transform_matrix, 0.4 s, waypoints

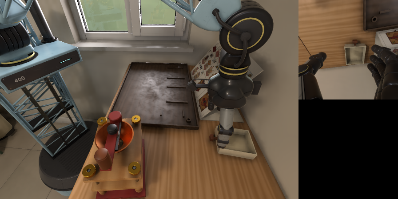R 916 225 1005, 13 6 -99, -30 95 2, 122, tips 0 -73 176, 30 71 178, 0 72 178, -30 71 178. Camera 912 -141 1364, -46 60 -66, 81 59 -3
matrix: -0.945 -0.300 0.130 0.916 -0.294 0.954 0.064 0.225 -0.143 0.022 -0.989 1.005; gripper: 0.122; thumb: 0.000 -0.073 0.176; index: 0.030 0.071 0.178; middle: 0.000 0.072 0.178; ring: -0.030 0.071 0.178

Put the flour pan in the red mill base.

matrix: -0.907 -0.392 0.152 0.938 -0.384 0.920 0.082 0.267 -0.172 0.016 -0.985 0.934; gripper: 0.121; thumb: 0.000 -0.074 0.176; middle: 0.000 0.071 0.178; ring: -0.030 0.072 0.178
